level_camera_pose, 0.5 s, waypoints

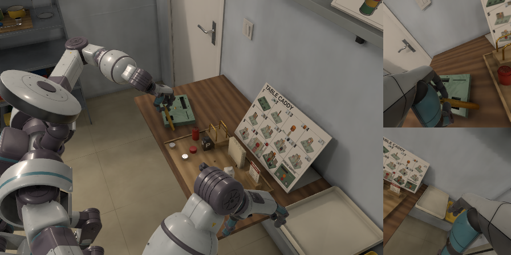R 162 785 476, 0 100 0, 96 0 28, 119, tips 21 -13 152, 30 130 154, 6 130 155. L -133 1018 1268, 0 100 0, -64 0 -77, 3, tips 25 -40 134, 27 -72 136, 9 -56 79. Camera 1122, 0 67 74, 100 0 0
R541696369500600500596500528119t500500500i500500500m500500500 L467754567500600500436500423003t500500500i500500500m500500500

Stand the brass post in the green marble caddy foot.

L478744558500600500436500423000t501495498i501505497m500501501
